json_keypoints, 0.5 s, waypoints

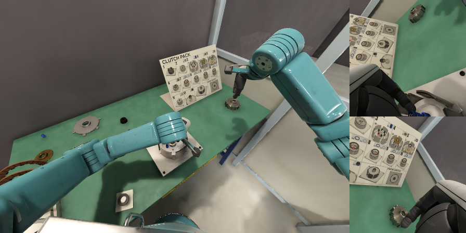R 557 -190 248, 4 -1 -100, 98 -17 4, 9, tips 15 30 125, 15 63 126, 6 44 74. L 426 17 102, 5 16 -99, -94 33 1, 1, tips 15 -35 125, 16 -59 126, 6 -44 70. Base. Camera 135 7 545, 67 7 -74, 10 -100 0
{"right": {"points": [552.0, -188.9, 368.0, 542.9, -187.8, 247.4, 571.2, -192.8, 248.7], "thumb": [14.8, 29.8, 124.7], "index": [15.5, 63.3, 125.8], "middle": [6.2, 43.9, 74.0]}, "left": {"points": [420.0, -2.1, 220.1, 415.7, 20.3, 101.8, 435.7, 13.4, 101.7], "thumb": [15.5, -35.4, 124.8], "index": [16.0, -59.1, 125.7], "middle": [6.4, -43.9, 69.6]}, "base": [0.0, 0.0, 0.000]}

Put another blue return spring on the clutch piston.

{"right": {"points": [551.7, -187.8, 368.4, 542.7, -186.9, 247.9, 571.6, -192.1, 249.2], "thumb": [14.7, 29.9, 124.7], "index": [15.0, 63.4, 125.8], "middle": [6.3, 44.0, 73.2]}, "left": {"points": [418.8, -2.1, 180.6, 414.8, 20.3, 62.4, 434.1, 13.6, 62.2], "thumb": [14.4, -40.4, 123.8], "index": [16.7, -54.1, 124.3], "middle": [6.4, -43.9, 69.4]}, "base": [0.0, -0.1, 0.000]}
